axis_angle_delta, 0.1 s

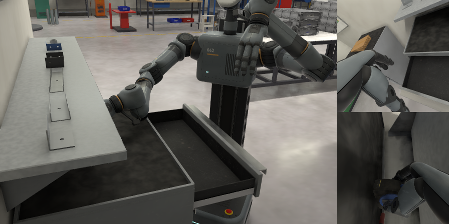R 842 -297 1013, 28 -76 -59, 95 11 30, 28, tips 17 22 123, 25 64 124, 6 68 124, -15 71 121. L 571 186 1235, 0 0 -100, -100 0 0, 96, tips 17 13 122, 29 -106 123, 6 -107 125, -18 -107 121. Camera 1558 365 1489, -83 -38 -40, -42 91 2

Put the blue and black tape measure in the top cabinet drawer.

right position: -1.5 3.0 0.4; rotation: -0.29 0.11 0.95 5.1; gripper: 1.3; thumb: 0.2 2.9 -1.0; index: -0.1 -1.3 -0.5; middle: 0.0 -0.8 -0.3; ring: 0.0 -0.5 -0.1
left position: -0.1 0.0 0.0; rotation: 0.04 -0.96 -0.27 0.1
